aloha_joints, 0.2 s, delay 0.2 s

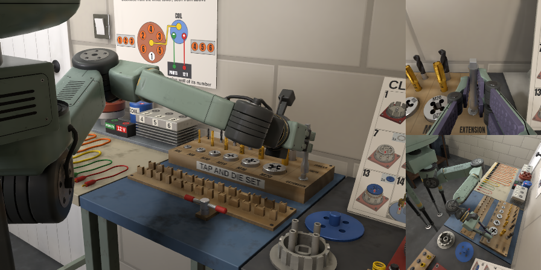R joints -40 105 89 132 147 88 -99, 774 -156 132, 93 1 -36, 1 -100 1, 11. Torso joints 619. Base. Camera -40 -521 416, 75 59 -30, 62 -78 1
[-0.707, 1.829, 1.553, 2.299, 2.571, 1.529, -1.730, 0.09, 0.619, 0.000, 0.000, 0.000]

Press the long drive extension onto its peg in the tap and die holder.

[-0.706, 1.828, 1.562, 2.303, 2.581, 1.534, -1.732, 0.00, 0.619, 0.000, 0.000, 0.000]
